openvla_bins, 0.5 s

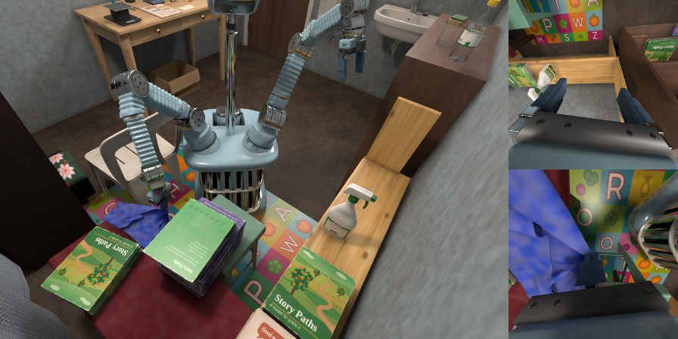R -397 160 1152, -7 67 74, 39 -66 64, 2. L 376 -378 1018, 14 84 52, 79 -41 45, 94. Camera 1476, 7 -67 -73

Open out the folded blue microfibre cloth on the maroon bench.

129 128 129 128 128 128 81 128 128 128 128 128 128 255
